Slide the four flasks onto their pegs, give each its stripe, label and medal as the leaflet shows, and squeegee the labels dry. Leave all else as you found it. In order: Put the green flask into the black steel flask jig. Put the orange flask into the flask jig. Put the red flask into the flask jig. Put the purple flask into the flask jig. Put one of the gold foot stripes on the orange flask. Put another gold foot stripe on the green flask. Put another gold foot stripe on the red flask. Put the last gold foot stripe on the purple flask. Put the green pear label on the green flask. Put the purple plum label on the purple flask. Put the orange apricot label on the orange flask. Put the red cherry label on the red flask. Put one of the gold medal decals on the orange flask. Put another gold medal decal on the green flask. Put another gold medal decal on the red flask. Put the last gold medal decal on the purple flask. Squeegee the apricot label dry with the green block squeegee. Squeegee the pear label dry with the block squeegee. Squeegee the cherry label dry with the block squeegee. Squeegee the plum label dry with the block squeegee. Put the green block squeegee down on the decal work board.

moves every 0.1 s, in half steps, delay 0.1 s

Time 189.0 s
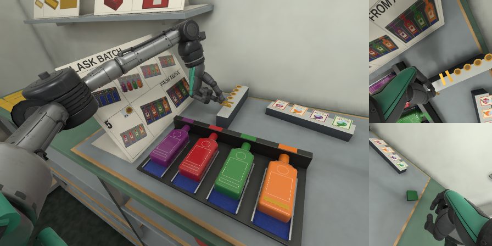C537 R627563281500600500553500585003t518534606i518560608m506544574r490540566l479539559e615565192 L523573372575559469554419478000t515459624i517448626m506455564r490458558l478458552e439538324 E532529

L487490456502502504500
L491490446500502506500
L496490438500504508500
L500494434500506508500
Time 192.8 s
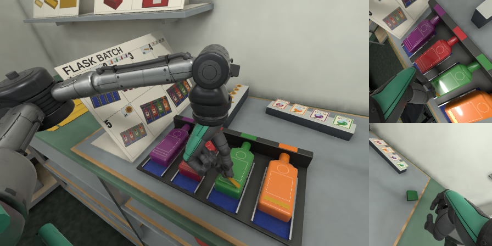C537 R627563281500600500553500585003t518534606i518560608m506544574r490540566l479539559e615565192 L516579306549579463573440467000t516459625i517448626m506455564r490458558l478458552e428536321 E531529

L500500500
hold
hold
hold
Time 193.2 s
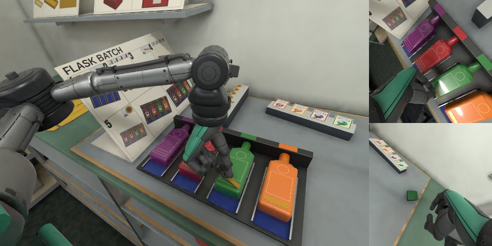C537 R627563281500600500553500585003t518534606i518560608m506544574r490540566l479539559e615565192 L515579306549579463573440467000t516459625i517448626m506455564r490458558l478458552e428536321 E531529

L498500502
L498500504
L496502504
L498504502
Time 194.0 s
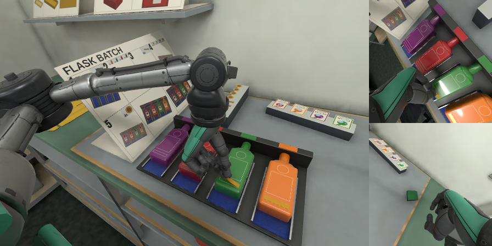C537 R627563281500600500553500585003t518534606i518560608m506544574r490540566l479539559e615565192 L515580307549579463573440467000t516459625i517448626m506455564r490458558l478458552e427536321 E532529

L498502500
hold
hold
hold
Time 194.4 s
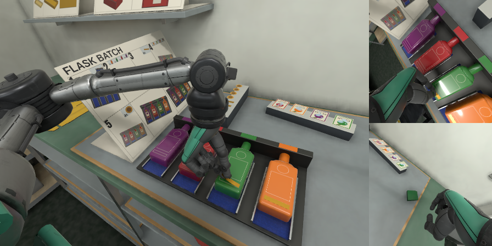C537 R627563281500600500553500585003t518534606i518560608m506544574r490540566l479539559e616565192 L515581307549579463573440467000t516459625i517448626m506455564r490458558l478458552e427536321 E531529

L500500500
hold
L500502502
hold
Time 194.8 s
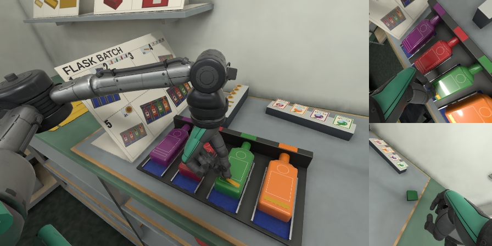C537 R627563281500600500553500585003t518534606i518560608m506544574r490540566l479539559e615565192 L515581307549579463573440467000t516459625i517448626m506455564r490458558l478458552e427536321 E531529

hold
hold
L498496498t501496499i500503499
Lt500499500i500501500
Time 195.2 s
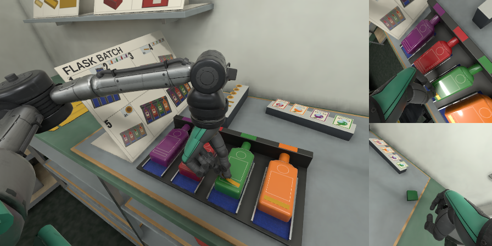C537 R627563281500600500553500585003t518534606i518560608m506544574r490540566l479539559e615565192 L515581307549579463573440467000t516459625i517448626m506455564r490458558l478458552e427537321 E531529

L498496500t500501500i500499500
Lt500502500i500498500
L498498500t500502499i500497500
Lt500502499i499492501
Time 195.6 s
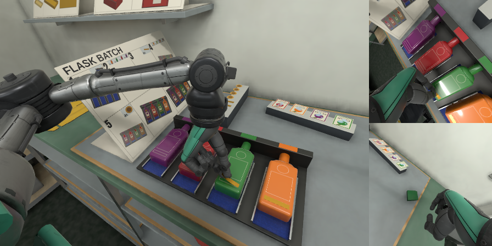C537 R627563281500600500553500585003t518534606i518560608m506544574r490540566l479539559e615565192 L514580307549579463573440467000t515461625i517448626m506455564r490458558l478458552e427536321 E531529

L498500500t500504500i498488501m500501504r500501502l500501502
Li498487500m500500506r500502504l501503503
Lt500501500i498488499m500500506r501503504l501502504
Li499489498m500500505r501502504l500500502
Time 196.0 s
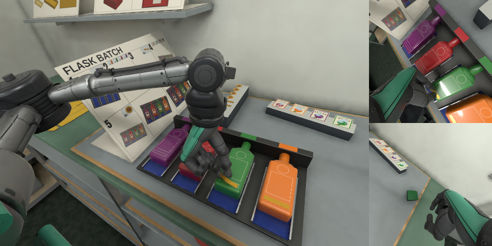C537 R627563281500600500553500585003t518534606i518560608m506544574r490540566l479539559e615565192 L514580307549579463573440467000t515465625i516443627m506456568r490459559l478460554e426536320 E532529

L500500500i499493499m500500502l500500502
Li499496500m500500502r500500502l500501502
Lr499499503l500501503
Li500499501r500500502
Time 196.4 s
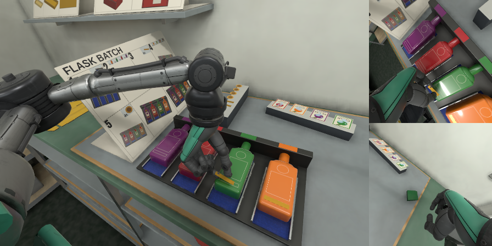C537 R627563281500600500553500585003t518534606i518560608m506544574r490540566l479539559e615565192 L514580307549579463573440467003t515464624i515437624m506456572r491461563l479461557e426536321 E531529

Li500500501m500501501r500499501
Li500501501r500499501
Li500502501l501500501
L500500500i500502501
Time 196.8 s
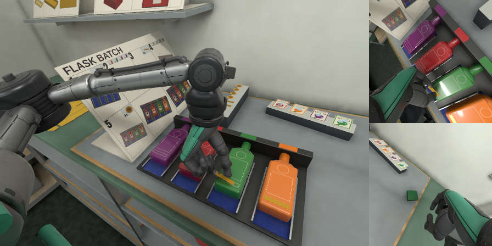C537 R627563281500600500553500585003t518534606i518560608m506544574r490540566l479539559e616565192 L514580307549579463573440467002t515464624i516438625m506456574r490460565l478461559e427536320 E531529

Li500502501
Li500502500
Li500502500
hold
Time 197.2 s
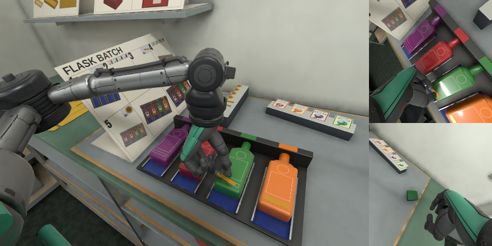C537 R627563281500600500553500585003t518534606i518560608m506544574r490540566l479539559e615565192 L514580307549579463573440467001t515464624i516441626m506457574r490459566l479461560e426536320 E531529

hold
Li500501500
Lt500498500i500501500
Lt500496500
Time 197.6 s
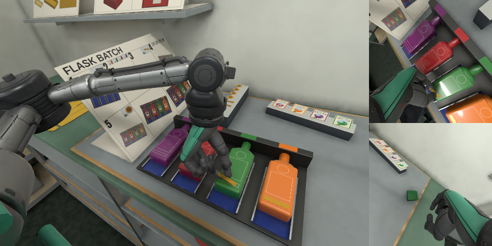C537 R627563281500600500553500585003t518534606i518560608m506544574r490540566l479539559e615565192 L514580307549579463573440467000t515464624i516442626m506457574r490459566l479461560e426536320 E531529

Lt500496500
Lt500496500
Lt500496500
Lt500498499i501505499r500500499l500500499
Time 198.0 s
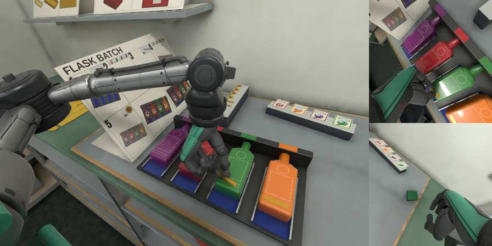C537 R627563281500600500553500585003t518534606i518560608m506544574r490540566l479539559e615565192 L514580307549579463573440467000t515460624i516443626m506457574r490459566l479461560e426536320 E531529

Lt500495498i501509497m500500497r500500497l500500498
Ll501500497
Lt500494498m500500497r500500497
Li501505499m500500497r500500497l501500497
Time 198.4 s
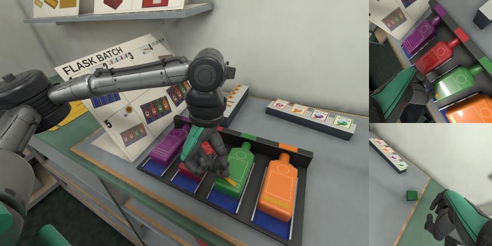C537 R627563281500600500553500585003t518534606i518560608m506544574r490540566l479539559e615565192 L514580307549579463573440467000t515458624i516447625m506457572r490459564l479461558e426536320 E531529

Rt510504502i499509505m500500504 Lm500500497r500500497
Rt532519500i497529511m499509529r499499513l500499504 Lm500500497r500500497l500500498
Rt544536490i503563502m497550550r496523546l497505525 Lm500500497r500500497l500499498
Rt537549476i505566489m497594532r491573549l489535544
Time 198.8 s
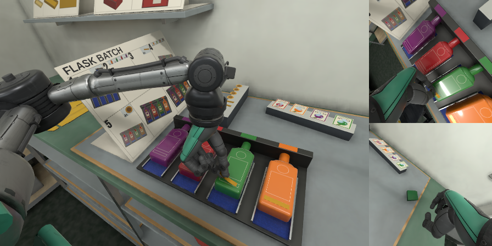C537 R627563281500600500553500585004t529539609i517571614m506543583r490539569l479539560e615565192 L514580307549579463573440467000t515458624i517447625m506457568r490460561l480461555e426536320 E531529

Rt512552467i506548481m499594502r493603515l484578525 Lm500499497r500499498
Rt494538473i507519488m501559481r496583485l485576503 Ll500499499
Rt490520484i505505496m501519487r500539478l488546485
Rt493504499i501492508m500499500r500507493
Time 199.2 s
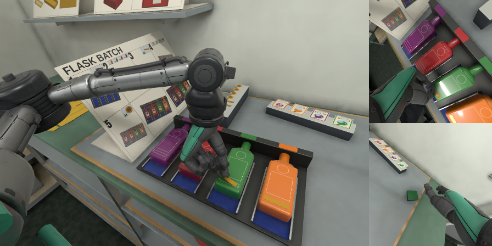C537 R627563281500600500553500585029t565597577i522638602m504643611r482635607l464607599e615565192 L514580307549579463573440467000t515458624i517447625m506456565r491459558l479460553e426536320 E531529

Rt497488510i493465522m499467516r501480514l498498501 Lt501493498r499499499l500499499
Rt491472515i491434525m500417506r503434520l504462515
Rt479460510i494423514m502407471r507405488l513428499
Rt467454497i499443501m503436453r507422454l515428470
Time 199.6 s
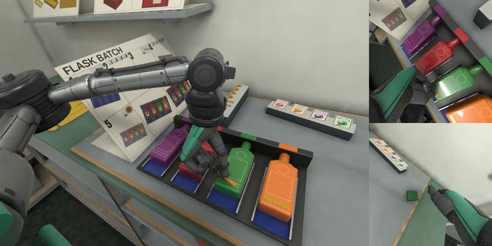C537 R627563281500600500553500585001t555591584i518606623m503609625r483618615l462610596e615565192 L514580307549579463573440467000t515458624i517446625m506455565r490458557l479459552e426536320 E531529

Rt474467496i501471496m502477463l506457459
Rt484481495i501490497m501496487l504489473
Rm500498494r500499493l504500492
Rt497498497i501496499r500500496l502501495
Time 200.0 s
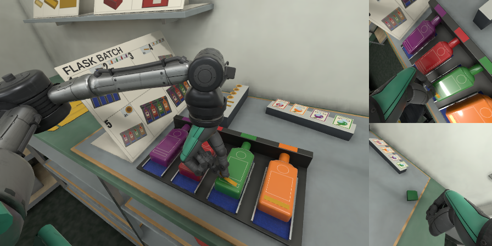C537 R627563281500600500553500585000t524547583i517550625m506544579r490540570l476538565e615565192 L514580307549579463573440467000t516458624i517446626m506455565r490458557l478459552e426536320 E531529

R494500504500496500500i500500501m500500497l501501496
R480500517504488498500t499499499e500496502
R459502535508474494500l500500499e500492504
R435506550510462492500e502492508
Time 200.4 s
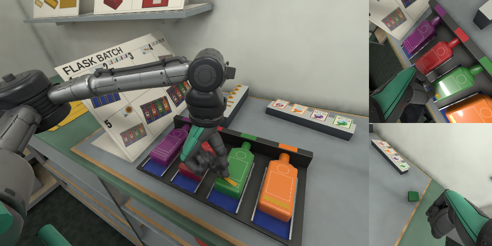C537 R625563283500600501549499587000t521545580i517548624m506544575r490540567l478539560e615565192 L514580307549579463573440467000t516458624i517446626m506455565r490458557l478459552e426536320 E532529

R408510562514450494500i500501500e504490512
R382512565518438494500e506488514
R360514562522432495500e506486514
R343518552524428499500e504484514
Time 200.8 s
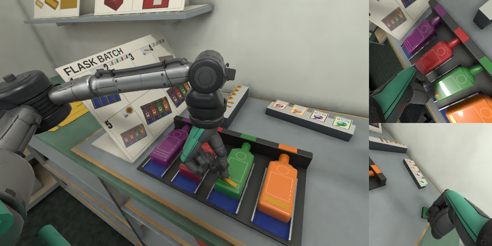C537 R606565296504599511515488598000t521544580i518546624m506544575r490540567l478539560e616563195 L514581308549579463573440467000t516458624i517446626m506455565r490458557l478459552e427537321 E531529

R331518536528428505500i499502501e504482512
R327520518530430511500e506482510
R334520498528436515500e506484508
R348514484528446519500e504482508
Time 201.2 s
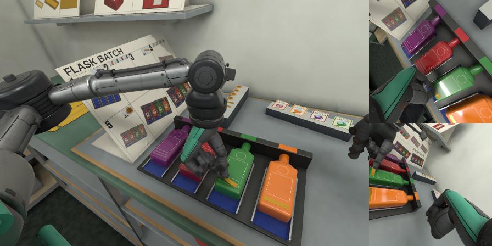C537 R571570306492595529464470588000t521544580i517547624m506544575r490540567l478539560e618559199 L514581308549579463573440467000t516458624i517446626m506455565r490458557l478459552e427537321 E531529

R367510475525454521500e504482506
R389508469521464523500e502484506
R411504470517472522500e502486504
R433502474514480518500e502490504
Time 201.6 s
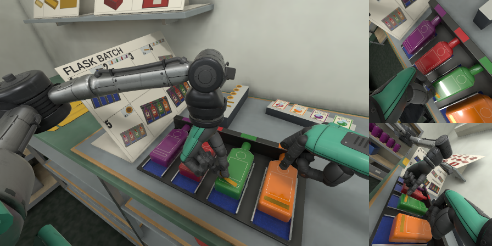C537 R541572302469587539443450565000t521544580i517548625m506544575r490540567l478539560e618555201 L514580307549579463573440467000t516458624i517446626m506455565r490458557l478459552e427536321 E532529

R454500481510488514500e502494502
R472500487506494510500e500496500
R486500492502496506500e500498500
R494500496
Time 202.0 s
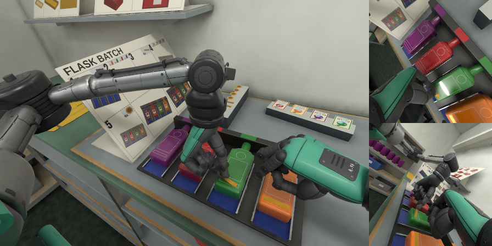C537 R530572299456579542442439554000t521544580i517548625m506544575r490540567l478539560e619554201 L514581308549579463573440467000t516458624i517446626m506455565r490458557l478459552e427537320 E532529

hold
hold
hold
R496504502 L500500498t502494498i501506498
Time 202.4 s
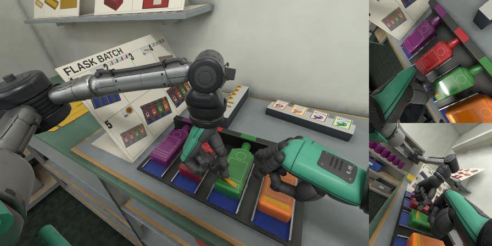C537 R529572298455579542442439554000t521544580i517548625m506544575r490540567l478539560e619553201 L514581308549579463573440467000t516458624i517446626m506455565r490458557l478459552e426537320 E532529

R494508504 L502500498
R492510506
R490514506 L502500498
R486516508 L502500498
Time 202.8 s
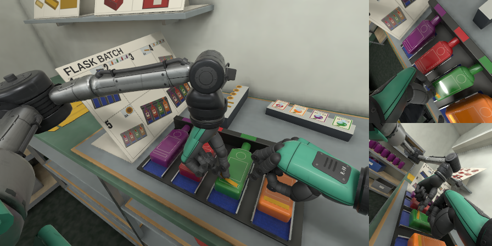C537 R528574299455579542442439554000t521544580i517548625m506544575r490540567l478539560e618554203 L514581307549579463573440467000t516458624i517446626m506455565r490458557l478459552e427537321 E531529

R486516508 L502500498
R486516508 L502500498
R488516506
R492514504
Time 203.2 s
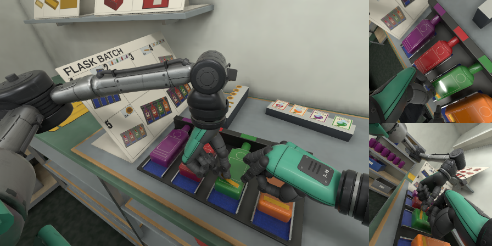C537 R525577301455579541442439554000t521544580i517548625m506544575r490540567l478539560e617557206 L515581307549579463573440467000t516458624i517446626m506455565r490458557l478459552e427537321 E531529

R494512504
R496512502
R498510500
hold
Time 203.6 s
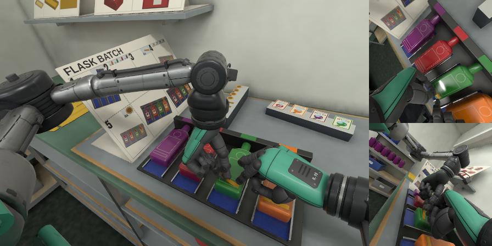C537 R523580302455579541442439554000t521544580i517548625m506544575r490540567l478539560e617559208 L515581307549579463573440467000t516458624i517446626m506455565r490458557l478459552e427537321 E531529

hold
hold
R498500500
R498502502
R498504502502502500500
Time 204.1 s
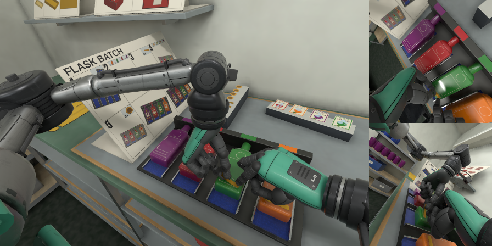C537 R523581302455579542442439554000t521544580i517548625m506544575r490540567l478539560e616559208 L515581307549579463573440467000t516458624i517446626m506455565r490458557l478459552e427537321 E531529

R496504500
R498504500
R500504500
R500506500
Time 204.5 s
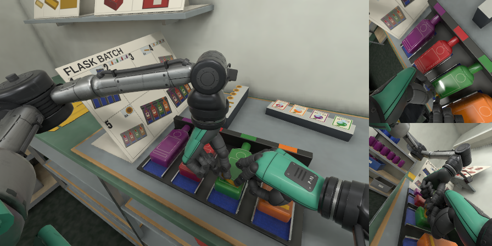C537 R523582302455579543443438554000t521544580i517548625m506544575r490540567l478539560e616561208 L515581307549579463573440467000t516458624i517446626m506455565r490458557l478459552e427537321 E532529

hold
hold
hold
R498502500
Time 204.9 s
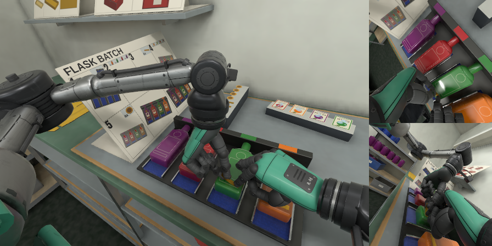C537 R523583302455579543443438554000t521544580i517548625m506544575r490540567l478539560e616561208 L515581307549579463573440467000t516458624i517446626m506455565r490458557l478459552e427537321 E531529

hold
R500502500
R500504500
hold
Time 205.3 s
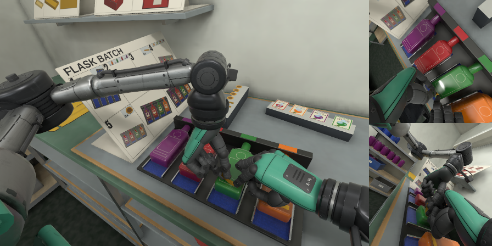C537 R523583302455579543443438554000t521544580i517548625m506544575r490540567l478539560e616561208 L515581307549579463573440467000t516458624i517446626m506455565r490458557l478459552e427537321 E531529

hold
hold
Ri500499500 L496496502t501497499i500503499
L492492504t499500500i500501500
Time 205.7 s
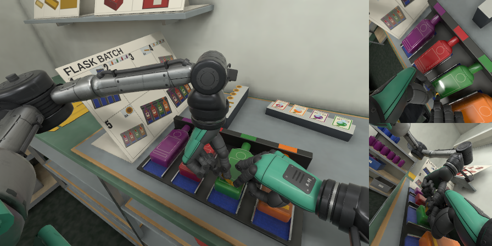C537 R523584302455579543443438554000t521544580i517549625m506544575r490540567l478539560e616561208 L515581307549579463573440467000t516458624i517446626m506455565r490458557l478459552e427537321 E531529

L490492506t500501500i500499500
Ri500498499 L488496508t500502500i500498500
L486496510t501502500i500497500
L486496508t501502500
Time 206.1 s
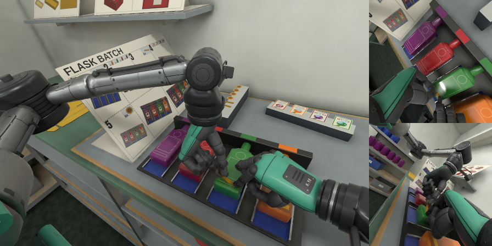C537 R523584302455579543443438554000t521544580i517547624m506544575r490540567l478539560e616561208 L513580308549579463573440467000t516459624i517446626m506455564r490458557l478459552e425536320 E531529

L486496508t500502500i500497500
L486494508
L488492508
L490490508
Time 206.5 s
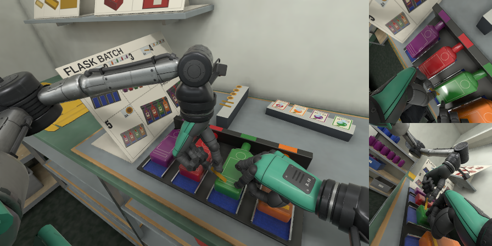C537 R523584302455579543443438554000t521544580i518546624m506544575r490540567l478539560e616561208 L510579310549579463573440467000t516462624i517442626m506455564r490458557l478459552e422536319 E531529

L492490506
L492492504
L492492504i499500500
L494494504
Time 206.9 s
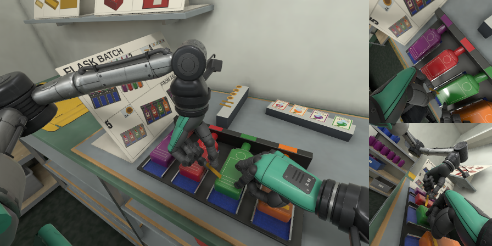C537 R523584302455579543443438554000t521544580i518546624m506544575r490540567l478539560e616561208 L508577311549579463573440467000t516462624i517442626m506455564r490458557l478459552e420536318 E531529

L496496502
Ri500502501 L496496502
Li500501500
Ri500503501
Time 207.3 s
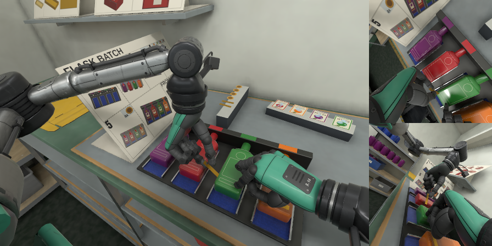C537 R523584302455579543443438554000t521544580i517546624m506544575r490540567l478539560e616561208 L507576312549579463573440467000t516462624i516442626m506455564r490458557l478459552e419536317 E531529

hold
Li501501500
Ri499502501
R500496500 L502500498
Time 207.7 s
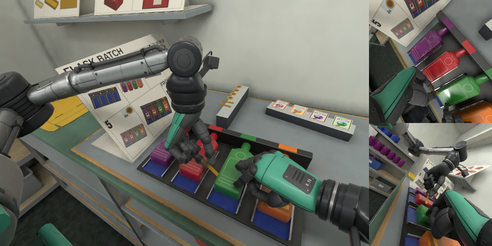C537 R523584302455579543443438554000t521544580i518548624m506544575r490540567l478539560e616561208 L507576312549579463573440467000t516462624i516443626m506456564r490458557l478459552e419536317 E531529

R502490500 L506500496502500500500i500500499
R502488500 L510500494
R502488498i500499500 L510502492
R500490498498498500500 L510502492500502500500
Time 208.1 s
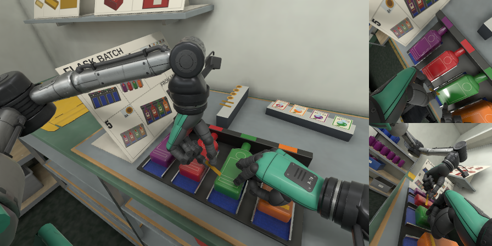C537 R523582302455579543443438554000t521544580i517550625m506544575r490540567l478539560e616561208 L508576312549579464573440466000t516462624i517444625m506456564r490458557l478459552e421536318 E531529

R500490498 L512502492i500499501
R500492498i500499500 L514502490
R500494498 L514502490502502498500
L514500490
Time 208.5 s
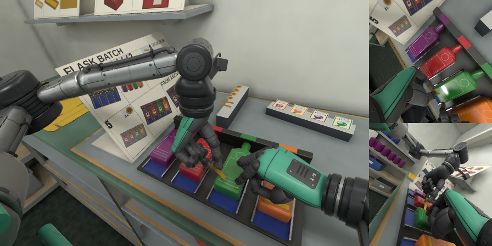C537 R523580302455579541442439554000t521544580i517548625m506544575r490540567l478539560e616559208 L511577310548580463572440466000t516462624i517442626m506456564r490458557l478459552e423536319 E531529

L514500490i499500500
L514502492500502500500
L514502492
L512502492i500501500
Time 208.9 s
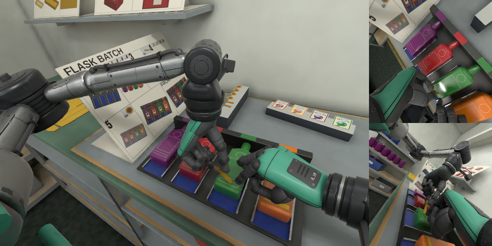C537 R523580302455579541442439554000t521544580i517548625m506544575r490540567l478539560e616559208 L514577308548580463572440464000t516462624i516442626m506456564r490458557l478459552e426536320 E531529

L512504492
L508508494
L504510498
L500510500
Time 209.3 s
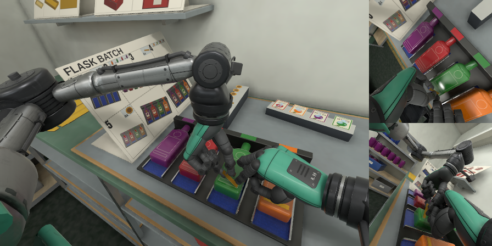C537 R523580302455579541442439554000t521544580i517548625m506544575r490540567l478539560e616559208 L516578306548580463571440464000t516462624i516443626m506456564r490458557l478459552e429536321 E531529

L498508502
L496506502
L498504500
L498502500i501500499
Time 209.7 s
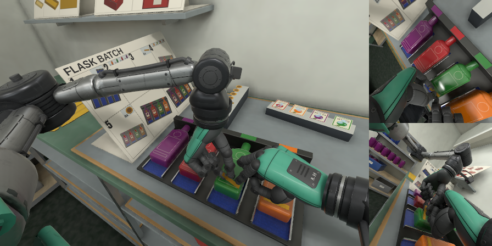C537 R523580302455579541442439554000t521544580i517548625m506544575r490540567l478539560e616559208 L516580307548580463571440464000t516462624i516443626m506456564r490458557l478459552e428537321 E531529

hold
L500500500
hold
hold
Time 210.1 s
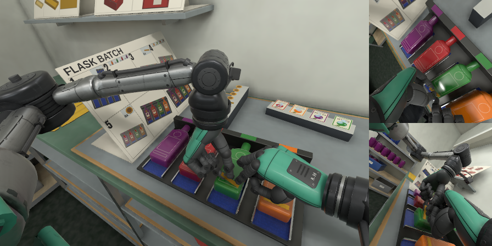C537 R523580302455579541442439554000t521544580i517548625m506544575r490540567l478539560e616559208 L516581307548580463571440464000t516462624i517443625m506456564r490458557l478459552e428537321 E531529

Li499499501
Lt499497501i498497501m500501510r500502509l500502508
Lt499496500
Lt499495500
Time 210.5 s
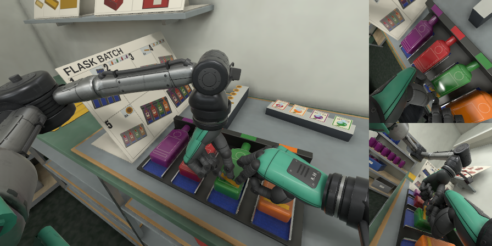C537 R523580302455579541442439554000t521544580i517548625m506544575r490540567l478539560e616559208 L516581307548580463571440464000t516462624i516442626m507456566r490459559l479459553e428537321 E531529

Lt500497499i501505499m500500502r500500502
L498500500t500495498i501509498m500500497r500499498l501500498
L498500498i501508498r500500497
L500502498t501495498i501506498m500500497
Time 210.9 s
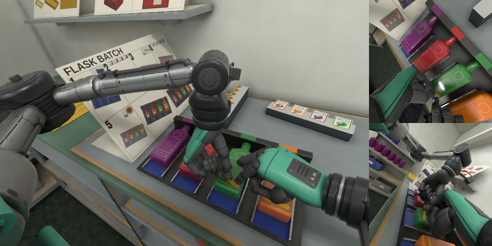C537 R523580302455579541442439554000t521544580i517548625m506544575r490540567l478539560e616559208 L516581307548580463571440464000t515457624i516444625m507457573r490460566l478461559e428537321 E531529

Lt501494498m500500497r500500497l500500497
Lm500500497r500500497
L498500500m500500497
Lm500500497r500499497l501499498
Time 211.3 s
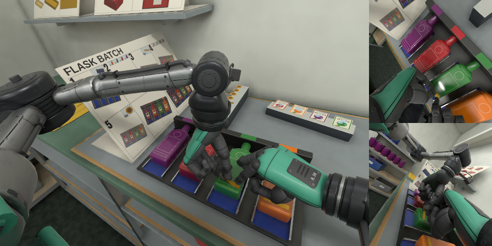C537 R523580302455579541442439554000t521544580i517548625m506544575r490540567l478539560e616559208 L516581306548580463571440464000t515457624i516445625m507457569r490460562l479461556e428537321 E531529

Lm500500497l501499498
L500500500r500499498l500499498
hold
Lm500499499r500499498l500499499
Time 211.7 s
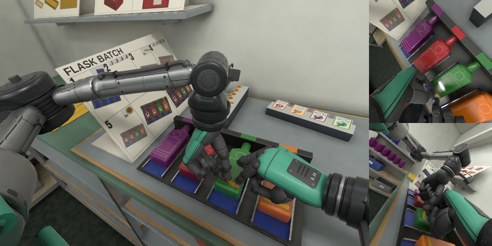C537 R523580302455579541442439554000t521544580i517548625m506544575r490540567l478539560e616559208 L515581306548580463571440464000t515457624i516445625m507456566r490459559l479460553e428537321 E531529

hold
hold
R500504500
R500508500
